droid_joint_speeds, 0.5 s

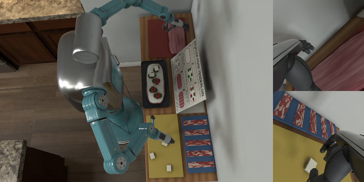R joints 31 72 -72 119 11 -66 102, 358 -378 919, 0 0 -100, 86 -51 0, 29, tips 16 17 107, 16 77 108, 7 44 74. L joints 78 48 -117 59 93 -17 12, 578 408 931, 0 0 -100, -99 10 0, 96, tips 15 32 111, 21 -125 112, 4 -125 113. Torso joints 452. Base. Camera 288 -636 2367, -4 39 -92, 99 -11 -9

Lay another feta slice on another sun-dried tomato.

[-0.02, 0.05, 0.01, -0.05, 0.01, 0.09, 0.00, 0.70, 0.000, 0.000, 0.000, 0.000, 0.000, 0.000, 0.000, 0.000, 0.000, 0.00, 0.00, 0.00, 0.00, 0.00, 0.00, 0.00, 0.00, 0.000, 0.000, 0.000, 0.000, 0.000, 0.000, 0.000, 0.000, 0.000, 0.000, 0.000, 0.000, 0.000]
